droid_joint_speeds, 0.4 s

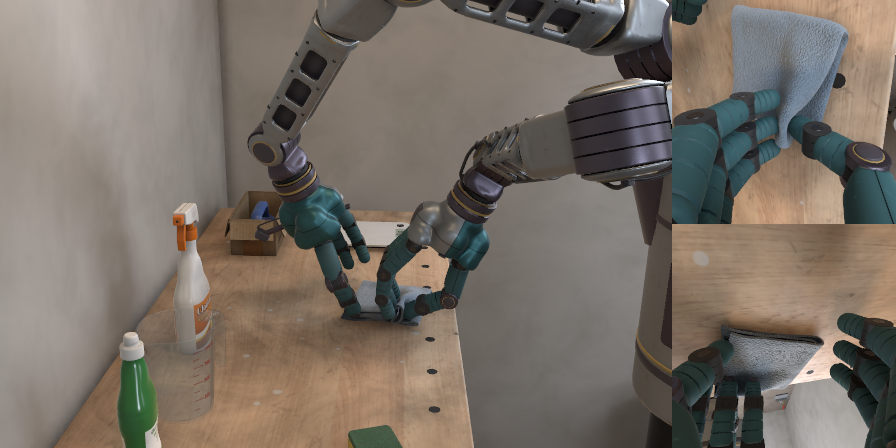R joints 10 64 -62 96 30 51 61, 328 -656 54, -44 9 -89, -59 -78 22, 130, tips 0 -81 232, 37 78 235, 0 77 235, -37 77 234. L joints -19 101 51 106 -131 63 91, 306 -523 45, 22 -44 -87, -58 66 -48, 10, tips 0 20 232, 37 -17 234, 0 -19 235, -37 -17 235. Torso joints 280. Camera 1315 472 699, -61 -72 -33, -76 65 0

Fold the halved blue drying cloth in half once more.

[0.00, 0.00, 0.00, 0.00, 0.00, 0.00, 0.00, 0.35, 0.000, 0.000, -0.003, 0.000, 0.000, 0.000, 0.000, 0.000, 0.000, 0.000, 0.000, 0.000, -0.01, -0.04, 0.04, 0.00, 0.18, 0.01, -0.09, 0.89, 0.000, 0.012, -0.001, 0.000, -0.012, -0.001, 0.000, -0.014, 0.000, 0.000, -0.013, -0.001, 0.000]
